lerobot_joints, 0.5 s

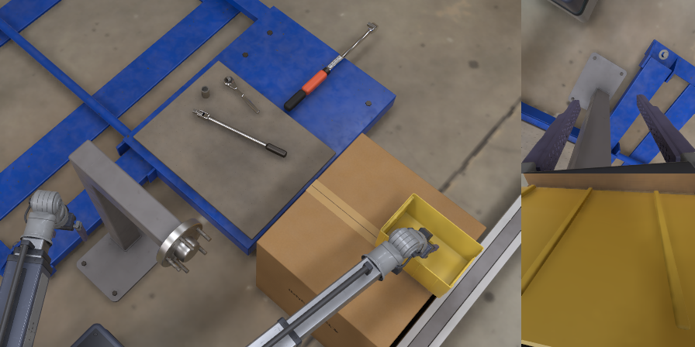R joints 10 235 235 -5 -55 -5, 1039 -355 497, 55 -16 -82, 10 99 -13, 31. L joints 36 3 12 0 -90 0, 386 413 455, 0 0 -100, -58 81 0, 80. Torso joints 204. Camera 238 -427 2318, 32 28 -91, 67 -74 1
{"right_j1.pos": 9.7, "right_j2.pos": 235.5, "right_j3.pos": 235.5, "right_j4.pos": -4.6, "right_j5.pos": -55.5, "right_j6.pos": -4.6, "right_grip.pos": 39, "left_j1.pos": 35.8, "left_j2.pos": 2.5, "left_j3.pos": 11.9, "left_j4.pos": -0.1, "left_j5.pos": -90.0, "left_j6.pos": 0.0, "left_grip.pos": 100, "t1.pos": 203.7}

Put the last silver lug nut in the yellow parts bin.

{"right_j1.pos": 9.8, "right_j2.pos": 231.4, "right_j3.pos": 231.4, "right_j4.pos": -5.2, "right_j5.pos": -52.6, "right_j6.pos": -3.5, "right_grip.pos": 37, "left_j1.pos": 35.8, "left_j2.pos": 2.5, "left_j3.pos": 11.8, "left_j4.pos": -0.1, "left_j5.pos": -90.0, "left_j6.pos": 0.0, "left_grip.pos": 100, "t1.pos": 203.6}
